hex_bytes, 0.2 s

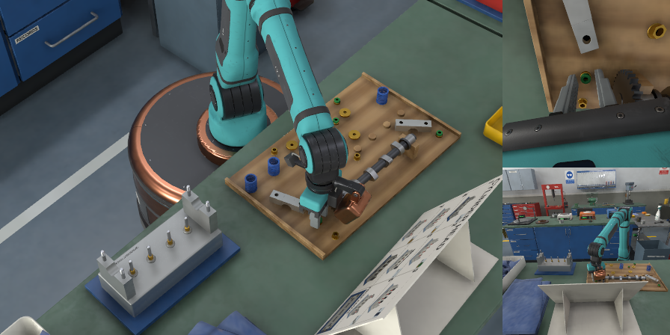R 116 1504 1116, 0 100 1, 50 0 86, 27. Camera 1533, -2 77 64, 100 2 0

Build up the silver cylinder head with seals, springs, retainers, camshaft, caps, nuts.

8048027F981A805800FFC
